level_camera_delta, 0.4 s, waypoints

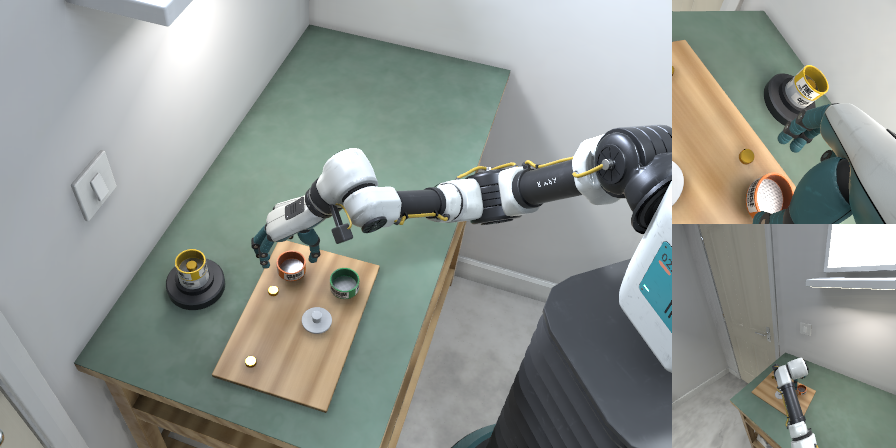R -75 1015 777, -1 100 1, -100 -1 -7, 69, tips 15 6 124, 23 90 126, 6 90 125, -10 40 66, -21 39 59. Base. Camera 1103, 1 76 65, 100 -1 0

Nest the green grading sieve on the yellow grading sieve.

R599516488499500499503t500498500i500501500m500501500r500500500l500500501
